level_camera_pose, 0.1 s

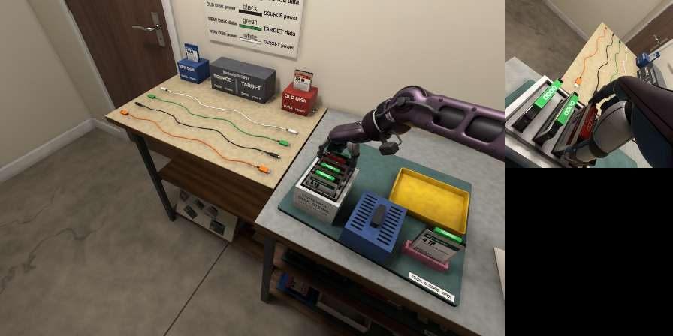R 199 415 426, -1 100 0, -82 0 57, 43, tips 13 2 105, 13 78 106, 6 37 55, -8 33 50, -18 33 45. Base. Camera 552, 0 72 70, 100 0 0
R550604356499600500418500557043t500500500i500500500m500500500r500500500l500500500 B500500500

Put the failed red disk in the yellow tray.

R550598356499600500418500557028t501523499i501477499m500500499r500500499
